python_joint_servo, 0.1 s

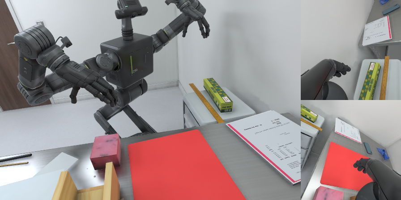R joints 41 91 7 93 108 -97 -19, 370 -493 293, 0 0 -100, 87 49 0, 96, tips 15 -23 117, 21 117 118, 4 117 119, -13 118 115, -28 114 95. L joints 137 43 -77 116 98 -102 75, 381 135 357, 0 0 -100, -100 0 0, 96, tips 15 12 123, 21 -106 124, 4 -106 125, -13 -107 122, -28 -104 102. Torso joints 210. Camera 841 -739 560, -59 63 -50, 77 63 -11
right.servo_j([0.720, 1.581, 0.125, 1.619, 1.892, -1.689, -0.335])
right.gripper.move(0.096)
right.move_thumb(0.015, -0.023, 0.117)
right.move_index(0.021, 0.117, 0.118)
right.move_middle(0.004, 0.117, 0.119)
right.move_ring(-0.013, 0.118, 0.115)
right.move_little(-0.028, 0.114, 0.095)
left.servo_j([2.389, 0.748, -1.345, 2.029, 1.716, -1.781, 1.304])
left.gripper.move(0.096)
left.move_thumb(0.015, 0.012, 0.123)
left.move_index(0.021, -0.106, 0.124)
left.move_middle(0.004, -0.106, 0.125)
left.move_ring(-0.013, -0.107, 0.122)
left.move_little(-0.028, -0.104, 0.102)
torso.move(0.210)

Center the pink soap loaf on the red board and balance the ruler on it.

right.servo_j([0.631, 1.401, 0.298, 1.614, 1.778, -1.816, -0.441])
right.move_index(0.021, 0.116, 0.117)
right.move_little(-0.028, 0.115, 0.095)
left.servo_j([2.395, 0.892, -1.320, 2.068, 1.743, -1.811, 1.203])
